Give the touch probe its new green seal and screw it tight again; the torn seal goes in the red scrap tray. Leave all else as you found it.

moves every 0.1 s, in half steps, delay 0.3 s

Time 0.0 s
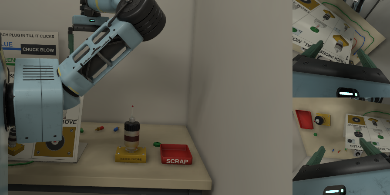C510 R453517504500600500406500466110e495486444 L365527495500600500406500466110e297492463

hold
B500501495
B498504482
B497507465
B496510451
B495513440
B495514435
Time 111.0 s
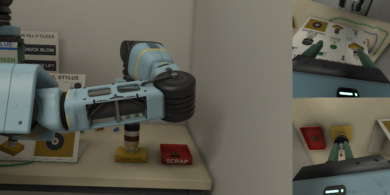C510 R488565494500600499400500502018e516532426 L387527488500600500400500500110e313492482

R502510505502616501500
R502510505500616500500
R502510505501616498500
R503508503501616498500
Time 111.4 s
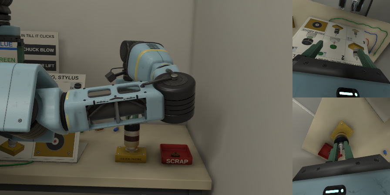C510 R488565494500600500437500578018e516532426 L387527488500600500400500500110e313492482

R503504503501618498500
R502502501501618498500
R502500501501608498500
R502500501501568498500
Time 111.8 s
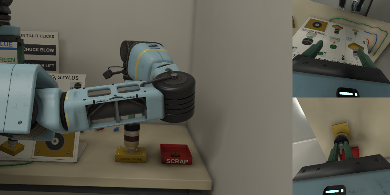C510 R488565494500600499518501598018e516531426 L387527489500600500400500500110e313492482

hold
hold
hold
R502498501
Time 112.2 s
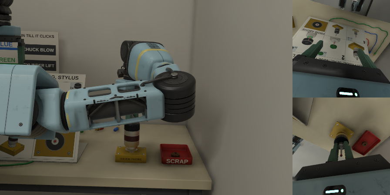C510 R488565495500600500573500569018e516531426 L387527489500600500400500500110e313492482

R502496501
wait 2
R503496499500500500510
R503496499500500500507
R500496500
hold
R500500500500474500500
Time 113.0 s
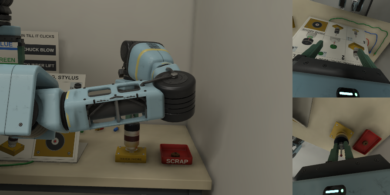C510 R488565494499600500573501569029e516531426 L388527489500600500400500500110e313492482

R500502500500430500500
R500502500500398500500e501506503
R500502500500388500500
R500502500500388500500
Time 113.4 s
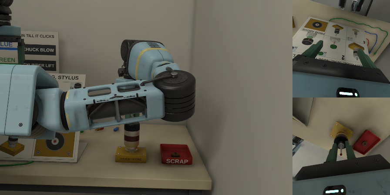C510 R488564494500600500562500579025e516531426 L387527489500600500400500500110e313492482

R500500500500388500500
R500500500499386502500
R500500500499386502500
R500502500500386500500
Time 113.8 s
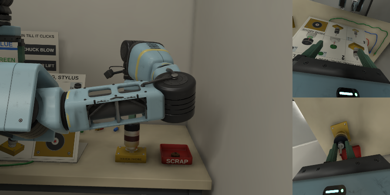C510 R488565495500600500483500599025e516531426 L388527489500600500400500500110e313492482

R500502500500388500500
R500500500499388502500
R500500500499386502500
R500502500500386500500
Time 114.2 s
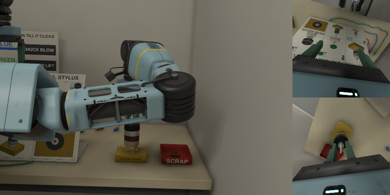C510 R488565494500600500414500551025e516531426 L388527489500600500400500500110e313492482

R500502500500388500500
R500500500500388500500e501508503
R500500500500386500500
R500502500499386502500
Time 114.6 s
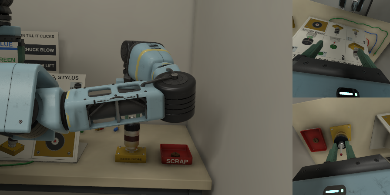C510 R488565494500600500405500469025e516531426 L388527489500600500400500500110e313492482

R498500499499388502500
R498502499500388500500
R500502500500386500500
R500500500499386502500
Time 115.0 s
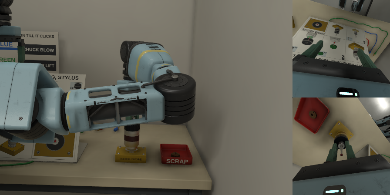C510 R488565494500600499462499408025e516532427 L388527489500600500400500500110e313492482

R500500500499388502500
R500500500502414501474
R499500502502458501500
hold
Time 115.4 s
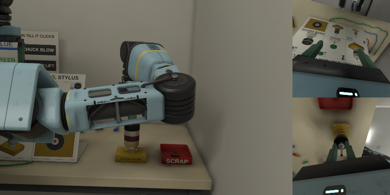C510 R488565494500600499545499411025e516532427 L388527489500600500400500500110e313492482

R499500502
R499500502500526500500
R499500502500572500500
R499500502500604500500
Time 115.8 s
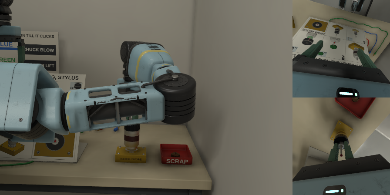C510 R488565494500600500569500427019e516532426 L388527489500600500400500500110e313492482

R499500502501614498500
R499500502501614498500
R499500502500614500500
R499500502500616500500e501506503
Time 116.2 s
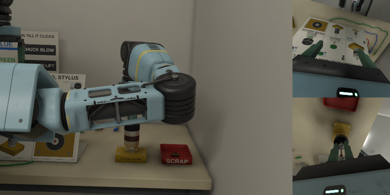C510 R488566494500600500520500402018e516532426 L388527489500600500400500500110e313492482

R499500502501616498500
R499500502501614498500
R499500502500614500500
R499500502500614500500
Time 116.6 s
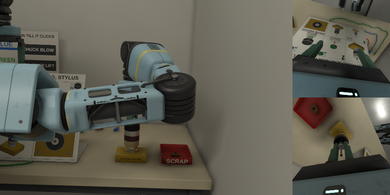C510 R488566494500600500439500421018e516533426 L388527489500600500400500500110e313492482

R499500502501614498500
R499500502501614498500
R499500502501614498500
R499500502501614498500
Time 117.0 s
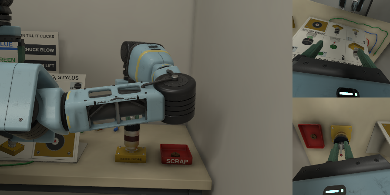C510 R488566494500600500400500506018e516532426 L388527489500600500400500500110e313492482

R497500501501612498500
R497500501500612500500
R497500501500614500500
R497500501500614500500
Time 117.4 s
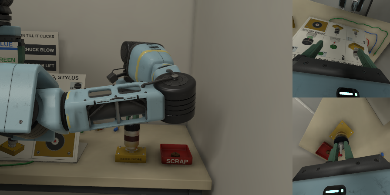C510 R488566494500600500439500579018e516532426 L388527489500600500400500500110e313492482

R497500501500614500500e501506503
R497500501500614500500
R497500501500612500500
R497500501500586500500
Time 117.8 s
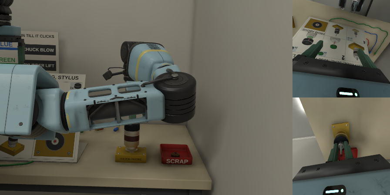C510 R489566494500600500510500600018e516532426 L388527489500600500400500500110e313492482

R499500502500542500500
hold
hold
R499500502500500500510
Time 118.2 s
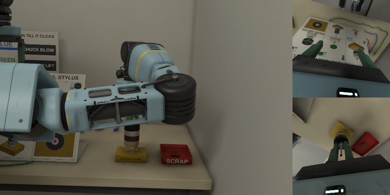C510 R488566494500600500572500570018e516532426 L388527489500600500400500500110e313492482

R499500502500500500507
hold
hold
R500500500500492500500
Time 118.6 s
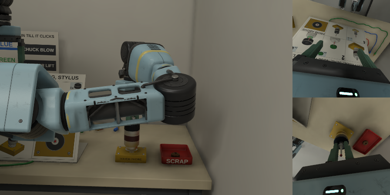C510 R488566494500600500573500568029e516532426 L388527489500600500400500500110e313492482

R500500500500452500500
R500500500500408500500
R500500500500388500500
R500500500500384500500
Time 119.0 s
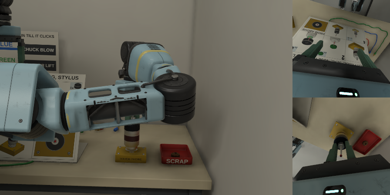C510 R488566495500600500568500573025e516532426 L388527489500600500400500500110e313492482

R500500500500384500500
R500500500499386502500
R500500500499386502500
R500500500500384500500
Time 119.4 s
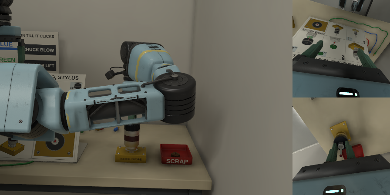C510 R488566495500600500491500600025e516532426 L388527489500600500400500500110e313492482

R500500500500384500500
R500500500500386500500
R500500500500386500500
R501500498500384500500
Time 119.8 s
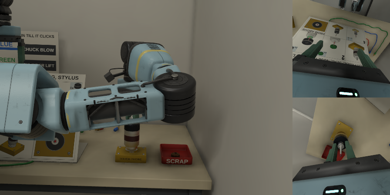C510 R488566495500600500418500557025e516532426 L388527489500600500400500500110e313492482

R500500500499384502500e501508503
R500500500499384502500
R500502500500386500500
R500500500500386500500
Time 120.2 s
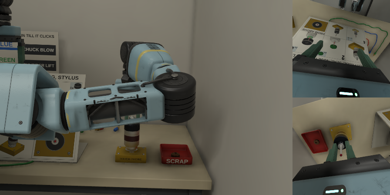C510 R488566494500600500407500464025e516532426 L387527489500600500400500500110e313492482

R500500500500384500500
R500500500500384500500
R500500500499386502500
R500500500499386502500
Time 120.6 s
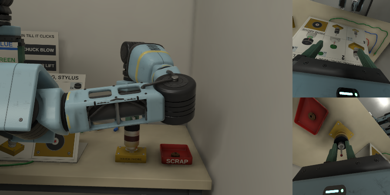C510 R488566494500600500457500410025e516532426 L388527489500600500400500500110e313492482

R500500500500384500500
R500500500502384501500
R500500500499384502500
R501500498500394500474
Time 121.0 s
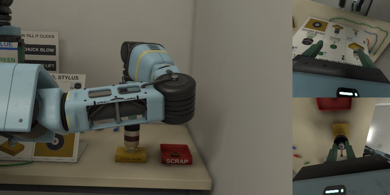C510 R488566494500600499542499409025e516532426 L388527489500600500400500500110e313492482

R500500500500434500500
R500500500500476500500
hold
R500500500500508500500
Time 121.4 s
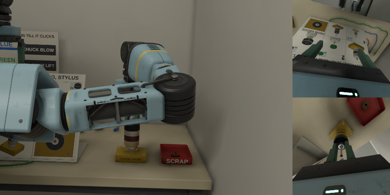C510 R488566494500600500594500467019e516532426 L388527489500600500400500500110e313492482

R500500500500550500500
R500500500500592500500
R500500500500610500500
R500500500501614498500e501506503
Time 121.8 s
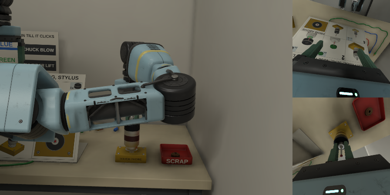C510 R488566494500600499594500465019e516532426 L388527489500600500400500500110e313492482

R500500500501616498500
R500500500500616500500
R500500500500616500500
R500500500501616498500
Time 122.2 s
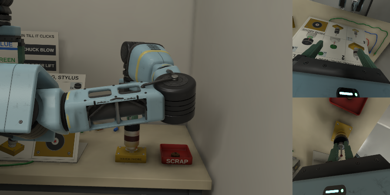C510 R488566494500600500537500407019e516533426 L388527489500600500400500500110e313492482

R500500500499614497500
R500500500500614500500
R500500500500616500500
R500500500500616500500
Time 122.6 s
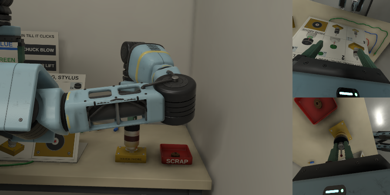C510 R488566494500600500452500412019e516532426 L388527489500600500400500500110e313492482

R500500500501616498500
R500500500499614497500
R502500501498614499500
R502500501501616498500
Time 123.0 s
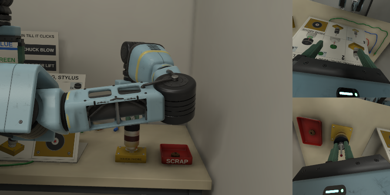C510 R488566494500600500402500480019e516532426 L388527489500600500400500500110e313492482

R502500501501616498500e501506503
R502500501501616498500
R502500501499616497500
R502500501498616499500
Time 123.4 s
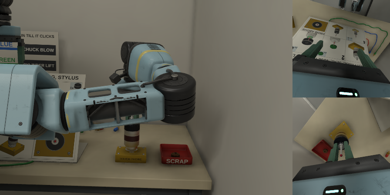C510 R488566494500600500422500562019e516533426 L387527489500600500400500500110e313492482

R502500501501614498500
R502500501501614498500
R502500501500616500500
R502500501501608498500
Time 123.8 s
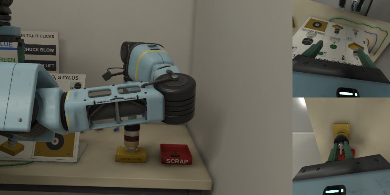C510 R488566494500600500497500600019e516532426 L387527489500600500400500500110e313492482

R502500501499566497500
R502500501500524500500
hold
hold
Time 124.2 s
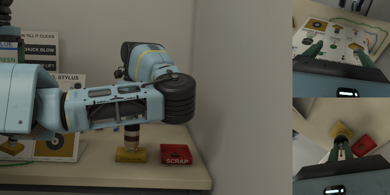C510 R488566494500600500570500572019e516532426 L387527489500600500400500500110e313492482

R502500501500498500510
R502500501500498500507
hold
hold
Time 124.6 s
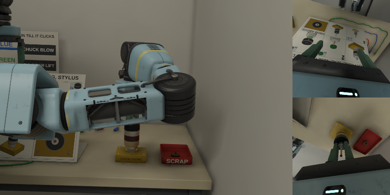C510 R488566494500600500573500568019e516532426 L387527489500600500400500500110e313492482

R498500499500492500500
R498500499500452500500
R500500500500408500500
R500500500500388500500
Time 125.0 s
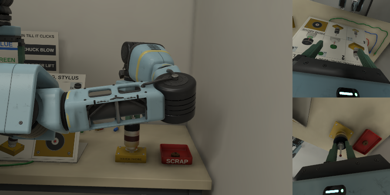C510 R489566494500600500572500569026e516532426 L388527489500600500400500500110e313492482

R500500500500386500500
R500500500500386500500e501508503
R500500500499384502500
R500502500499384502500
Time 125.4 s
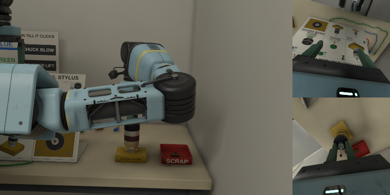C510 R488566494500600500513500599026e516532426 L388527489500600500400500500110e313492482

R500500500500384500500
R500500500500386500500
R500500500499386502500
R500500500499384502500
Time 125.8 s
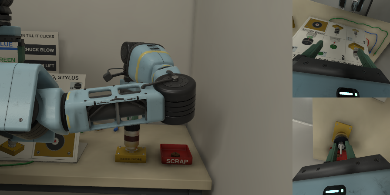C510 R489566494500600500433500574026e516533426 L388527489500600500400500500110e313492482

R500500500500384500500
R500500500500386500500
R500500500500386500500
R500500500500384500500
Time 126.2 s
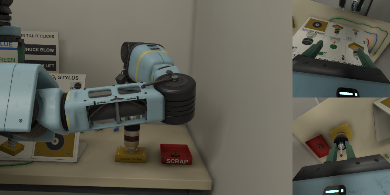C510 R489566494500600500400500496026e516532426 L388527489500600500400500500110e313492482

R500500500499384502500
R500500500499384502500
R500500500500386500500
R500500500500386500500
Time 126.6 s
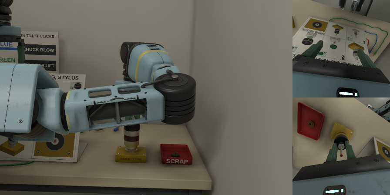C510 R488566494500600500439500421026e516532426 L388527489500600500400500500110e313492482

R500500500500384500500
R500500500499384502500
R500500500499386502500e501506503
R500500500502386501500
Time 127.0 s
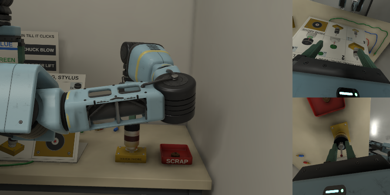C510 R488566494500600499521499402026e516532426 L388527489500600500400500500110e313492482

R500500500502392501474
R500498500500432500500
R500500500
hold
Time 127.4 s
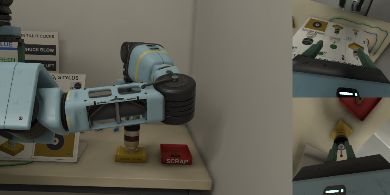C510 R488566494500600500592500461023e516533426 L388527489500600500400500500110e313492482

R500500500500508500500
R500500500500548500500
R500500500500592500500
R500500500500612500500
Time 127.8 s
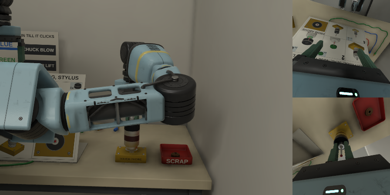C510 R488566494500600500596500470019e516533426 L387527489500600500400500500110e313492482

R500500500500614500500
R500500500500614500500
R500500500499616497500
R500500500499616497500
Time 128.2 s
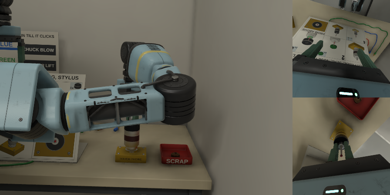C510 R488566494500600500556500417019e516533426 L388527489500600500400500500110e313492482

R500500500500616500500
R500500500500614500500e501506503
R500500500501614498500
R500500500501616498500
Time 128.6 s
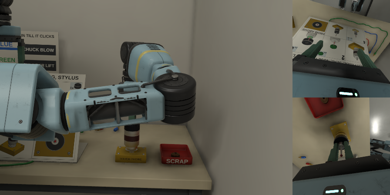C510 R488566494500600500473500404019e516532426 L388527489500600500400500500110e313492482

R500500500500616500500
R500500500500616500500
R500500500501616498500
R500500500499614497500
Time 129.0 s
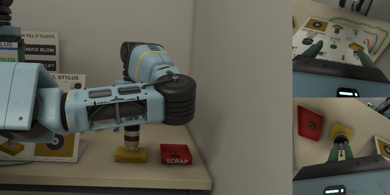C510 R488566494500600500405500469019e516533426 L388527489500600500400500500110e313492482

R500500500498614499500
R500500500501616498500
R500500500501616498500
R500500500500616500500
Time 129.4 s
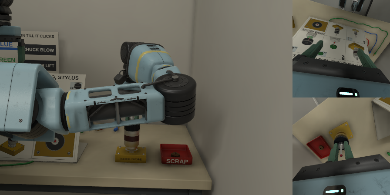C510 R488566494500600500410500543019e516532426 L388527489500600500400500500110e313492482

R500500500498616499500
R500500500498614499500e500504504
R500500500501614498500
R500500500501616498500
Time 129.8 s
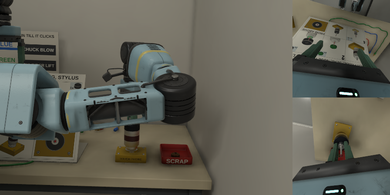C510 R488566494500600500476500597019e516532426 L387527489500600500400500500110e313492482

R500500500500608500500
R500500500500566500500
R500500500500524500500
hold
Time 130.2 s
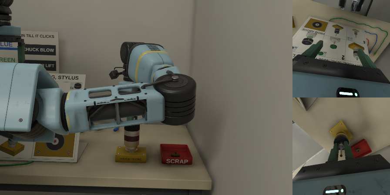C510 R488566494500600500558500581019e516533426 L388527489500600500400500500110e313492482

hold
R500500500500498500510
R500500500500500500507
hold
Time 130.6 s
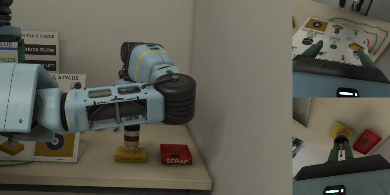C510 R488566494500600500573500568019e516533426 L388527489500600500400500500110e313492482

hold
R500500500500492500500
R500500500500450500500
R500500500500408500500
